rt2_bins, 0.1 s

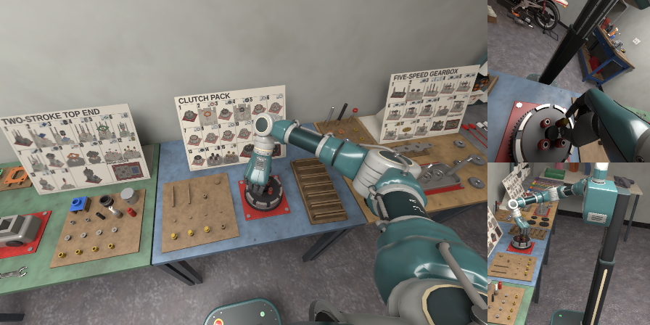R 467 -142 903, 0 0 -100, -89 45 0, 9, tips 15 30 124, 15 64 125, 6 44 74, -10 40 66, -22 39 59. Base. Head -11 53. Camera 128 -16 1526, 59 -11 -80, -19 -98 0

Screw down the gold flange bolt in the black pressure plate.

0 128 128 128 128 128 128 233 128 128 128 128 128 128 128 128 128 128 128 128 128 128 128 128 128 128 128 128
